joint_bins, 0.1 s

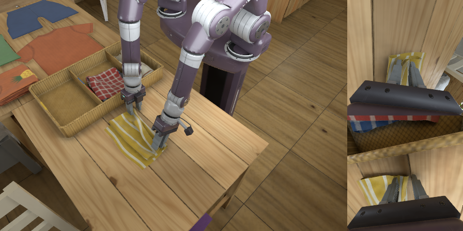R joints -21 38 49 82 -31 5 -39, 409 -66 19, 12 0 -99, -99 0 -12, 36. L joints -7 13 94 57 -163 14 80, 459 152 34, 50 0 -87, 87 0 50, 22. Torso joints 779. Base. Camera 734 536 831, -42 -44 -79, -72 69 -1

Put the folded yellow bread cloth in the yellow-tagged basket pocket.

128 129 128 127 128 128 128 97 128 130 128 127 128 128 128 60 128 128 128 128
